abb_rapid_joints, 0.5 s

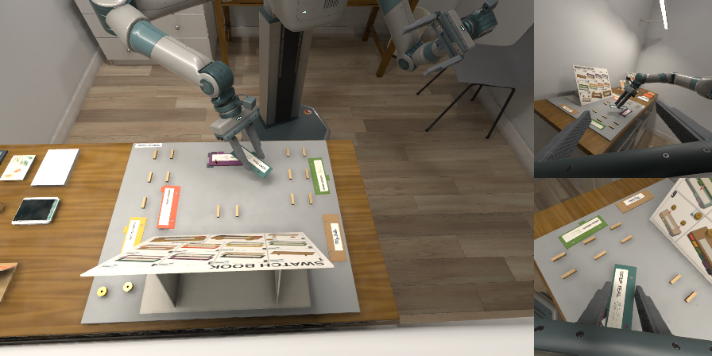R joints 93 83 -104 119 -102 52 15, 557 -437 76, 43 20 -88, 43 -90 0, 47. L joints 28 26 -1 122 -75 76 -8, 512 99 285, 9 -99 -7, -91 -11 39, 128. Torso joints 655. Base. Camera 981 -592 722, -47 22 -86, 40 92 2
T_ROB_R: MoveAbsJ [92.8,82.5,-103.9,119.0,-102.5,52.2,14.6], vmax, fine, tool0;
T_ROB_R: g_MoveTo 47.1;
T_ROB_L: MoveAbsJ [28.2,26.1,-1.1,121.7,-74.5,76.4,-8.4], vmax, fine, tool0;
T_ROB_L: g_MoveTo 128.0;
Set_torso [654.6];
Set_base [0.0,0.0,0.0];

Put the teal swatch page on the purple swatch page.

T_ROB_R: MoveAbsJ [90.8,88.5,-101.6,107.4,-69.9,61.1,-54.0], vmax, fine, tool0;
T_ROB_R: g_MoveTo 41.2;
T_ROB_L: MoveAbsJ [28.2,26.1,-1.1,121.6,-74.6,76.5,-8.4], vmax, fine, tool0;
